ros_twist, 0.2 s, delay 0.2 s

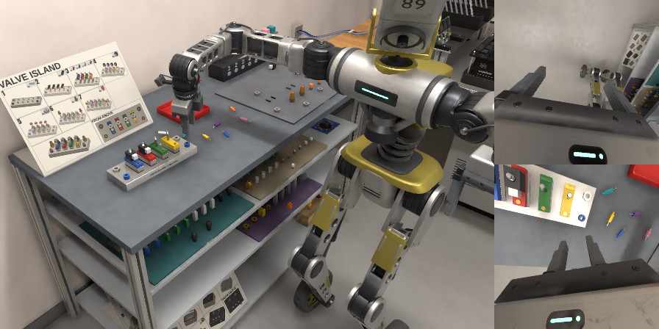R 353 -450 131, -13 -17 -98, -84 -51 20, 35. L 383 383 317, 0 0 -100, 0 -100 0, 110. Base. Camera 1016 484 805, -56 -58 -59, -72 69 1

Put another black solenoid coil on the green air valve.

right_twist: {linear: {x: -0.008, y: -0.003, z: -0.001}, angular: {x: -0.01, y: 0.00, z: -0.04}}
right_gripper: {position: 0.035}
left_twist: {linear: {x: 0.004, y: -0.004, z: 0.000}, angular: {x: 0.00, y: 0.00, z: 0.00}}
left_gripper: {position: 0.110}
cmd_vel: {linear: {x: -0.003, y: 0.000}, angular: {z: -0.37}}
